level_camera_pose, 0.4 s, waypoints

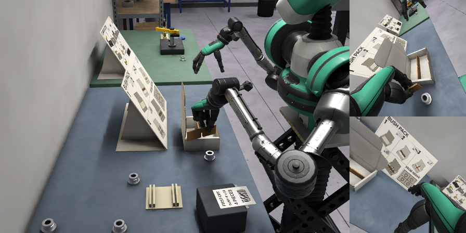R 148 530 1443, 0 100 0, -100 0 -6, 96, tips 15 -12 123, 21 106 124, 4 106 125, -13 107 122, -28 104 102. L 111 591 1042, 0 100 -1, 48 0 -88, 0, tips 15 -40 124, 25 -53 126, 6 -54 125, -10 -42 56, -22 -42 51. Base. Camera 717, 0 47 89, 100 1 0
R537632611500600500400500494096t500500500i500500500m500500500r500500500l500500500 L528648510500600499548500412000t500500500i500500500m500500500r500500500l500500500 B500500500

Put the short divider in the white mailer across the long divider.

L530655544500600500506500400000t501486495i497509497m500506497r499500500l501501500
